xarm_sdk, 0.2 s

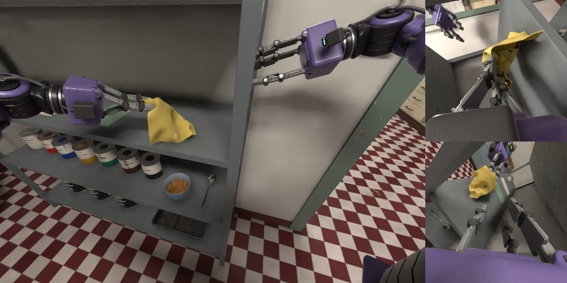R 538 -357 1116, 60 73 -34, 66 -20 72, 40. L 661 -81 1033, -5 -96 -28, 2 28 -96, 0. Camera 214 -42 1231, 68 -38 -62, -48 -87 0
right.set_servo_cartesian([538.5, -356.6, 1115.9, 115.3, -36.9, 124.8])
right.set_gripper_position(268)
left.set_servo_cartesian([660.6, -80.7, 1033.2, -106.0, 0.3, 176.9])
left.set_gripper_position(0)

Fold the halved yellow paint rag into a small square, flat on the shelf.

right.set_servo_cartesian([538.5, -356.6, 1115.8, 115.3, -36.9, 124.9])
left.set_servo_cartesian([665.6, -77.7, 1027.2, -106.2, -0.2, 177.4])
left.set_gripper_position(2)
